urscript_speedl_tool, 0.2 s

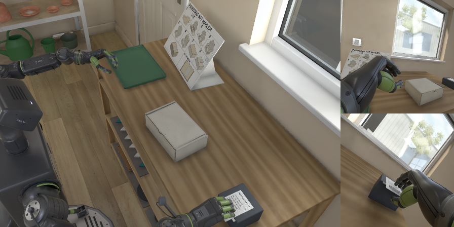R 193 963 507, 63 71 31, 64 -71 31, 33, tips 15 24 124, 21 71 126, 4 72 125, -12 72 122, -28 74 109. L -237 828 1095, 73 43 -53, -67 57 -47, 18, tips 15 -30 124, 21 -63 126, 4 -63 126, -13 -64 122, -28 -66 109. Base. Camera 1843, 2 71 70, 100 -2 0

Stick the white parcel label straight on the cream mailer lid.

speedl(in_tool([0.000, 0.000, 0.000, 0.00, 0.00, 0.00]), a=5) # right
rq_move(167) # right
set_thumb([0.000, 0.014, 0.000]) # right
set_index([0.000, -0.015, 0.000]) # right
set_middle([0.000, -0.007, 0.000]) # right
set_ring([0.000, -0.013, 0.000]) # right
set_little([0.000, -0.013, 0.000]) # right
speedl(in_tool([0.000, 0.000, 0.000, 0.00, 0.00, 0.00]), a=5) # left
rq_move(208) # left
set_thumb([0.000, 0.000, 0.000]) # left
set_index([0.000, 0.000, 0.000]) # left
set_middle([0.000, 0.000, 0.000]) # left
set_ring([0.000, 0.000, 0.000]) # left
set_little([0.000, 0.000, 0.000]) # left
set_base([0.000, 0.000, 0.00])
